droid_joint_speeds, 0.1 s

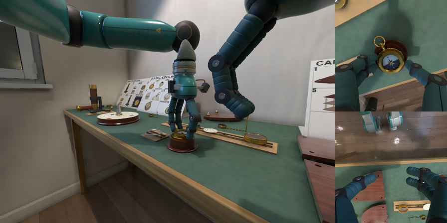R joints 131 41 -73 123 107 -87 30, 317 19 132, 0 0 -100, 15 99 0, 57, tips 0 -38 136, 12 37 137, -12 37 137. L joints 112 75 -79 117 -84 83 -58, 468 199 47, 0 0 -100, -57 -82 0, 54, tips 0 36 145, 12 -35 146, -12 -36 146. Torso joints 355. Base. Camera 169 51 154, 82 54 -17, 55 -83 0

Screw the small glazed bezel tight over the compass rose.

[0.00, 0.00, 0.00, 0.00, 0.00, 0.00, 0.00, 0.55, 0.000, 0.000, 0.000, 0.000, 0.000, 0.000, 0.000, 0.000, 0.000, -0.01, -0.01, 0.01, 0.00, 0.01, 0.00, 0.18, 0.57, 0.000, 0.000, 0.000, 0.000, 0.000, 0.000, 0.000, 0.000, 0.000, 0.000, 0.000, 0.000, 0.00]
